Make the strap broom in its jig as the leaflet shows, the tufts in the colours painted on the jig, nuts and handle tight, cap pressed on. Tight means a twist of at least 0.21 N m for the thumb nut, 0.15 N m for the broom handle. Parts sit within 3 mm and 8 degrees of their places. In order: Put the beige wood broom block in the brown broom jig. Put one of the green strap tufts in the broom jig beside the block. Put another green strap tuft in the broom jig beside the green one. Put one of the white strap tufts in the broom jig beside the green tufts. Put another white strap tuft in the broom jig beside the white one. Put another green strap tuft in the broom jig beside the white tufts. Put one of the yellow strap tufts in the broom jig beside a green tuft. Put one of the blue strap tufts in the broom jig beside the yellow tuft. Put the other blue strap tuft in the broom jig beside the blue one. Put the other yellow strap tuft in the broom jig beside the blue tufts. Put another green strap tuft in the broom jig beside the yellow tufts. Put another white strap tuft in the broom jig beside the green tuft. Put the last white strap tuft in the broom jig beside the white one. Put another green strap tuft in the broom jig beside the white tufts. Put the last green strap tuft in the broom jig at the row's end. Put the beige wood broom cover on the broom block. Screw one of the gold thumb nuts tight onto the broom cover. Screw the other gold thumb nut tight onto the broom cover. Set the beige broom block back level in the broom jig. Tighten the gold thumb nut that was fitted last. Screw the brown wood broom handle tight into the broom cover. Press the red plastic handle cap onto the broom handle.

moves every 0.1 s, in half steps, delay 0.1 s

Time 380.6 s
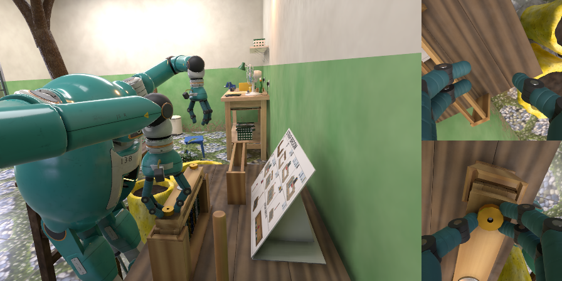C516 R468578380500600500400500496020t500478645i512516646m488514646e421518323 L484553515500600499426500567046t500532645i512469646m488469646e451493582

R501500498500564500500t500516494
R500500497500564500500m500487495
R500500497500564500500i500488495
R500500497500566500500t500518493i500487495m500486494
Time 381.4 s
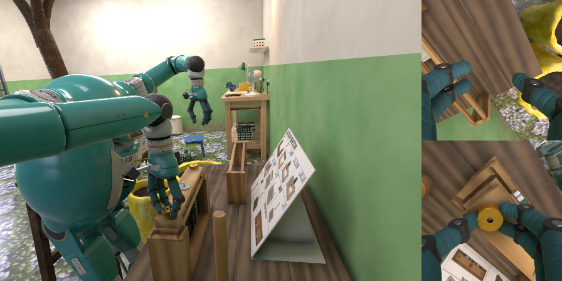C516 R469578380500600500439500579020t500478645i512516646m488514646e421517323 L484553515500600499426500567046t500532645i512469646m488469646e451493582

R498500499500566500500
R498500499500566500500
R500500500500564500500
R498500499500564500500e500492500
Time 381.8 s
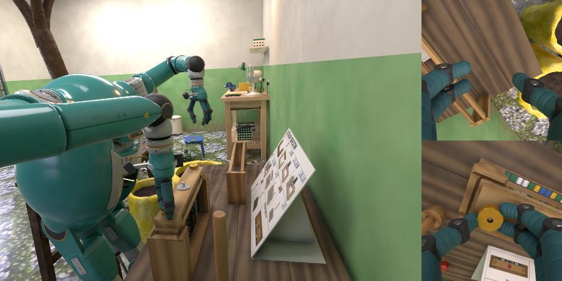C516 R469578380500600500483500599020t500478645i512516646m488514646e421517322 L484553515500600499426500567046t500532645i512469646m488469646e451493582

R498500499500564500500
R497500500499564502500
R497500500499564502500
R497500500500564500500
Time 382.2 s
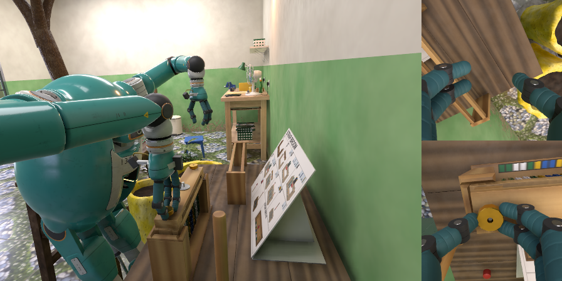C516 R469578380500600500530500595020t500478645i512516646m488514646e421516323 L484553515500600499426500567046t500532645i512469646m488469646e451493582

R497500500500564500500
R497500500500564500500
R496500502500564500500
R496500502502566501500
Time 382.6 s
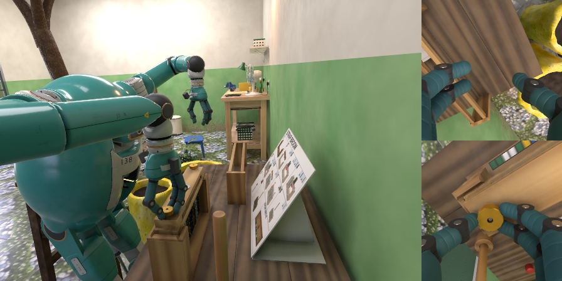C516 R469578379500600500571500571020t500478645i512516646m488514646e421517322 L484553515500600499426500567046t500532645i512469646m488469646e451493582

R496500502502566501500
R495500503500564500500e500494500
R496500505500564500500
R496498505502564501500
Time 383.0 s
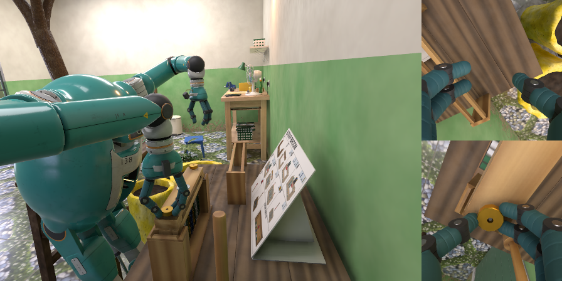C516 R469578379500600500594500535020t500478645i512516646m488514646e420516322 L484553515500600499426500567046t500532645i512469646m488469646e451493582

R496498505502564501500
R497498503500564500500
R497498503500564500500
R496498505500564500500
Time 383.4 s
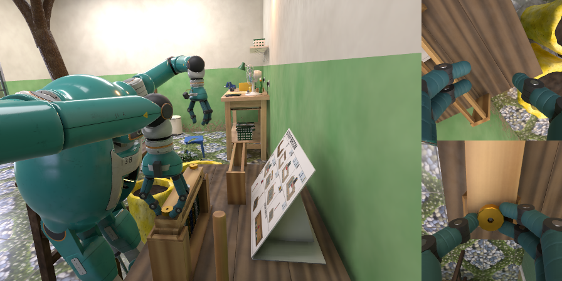C516 R469578379500600500599500488020t500478645i512516646m488514646e420516322 L484553515500600499426500567046t500532645i512469646m488469646e451493582

R497498503500564500500
R499498504500564500500
R499498504502564501500
R499498504502564501500e502494501
